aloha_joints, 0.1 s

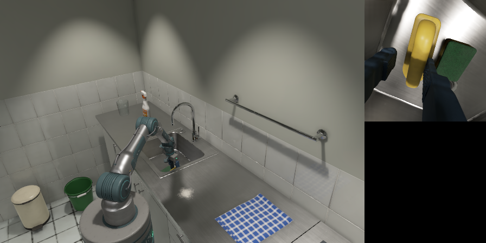R joints -85 68 73 -4 34 28, 99 681 816, 5 8 -100, -87 49 0, 50. Torso joints 287. Camera 597 -797 1993, -23 86 -45, 97 23 -6
[-1.486, 1.180, 1.275, -0.078, 0.597, 0.495, 0.56, 0.287]

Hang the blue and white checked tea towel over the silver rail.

[-1.489, 1.089, 1.315, -0.073, 0.648, 0.496, 0.56, 0.287]
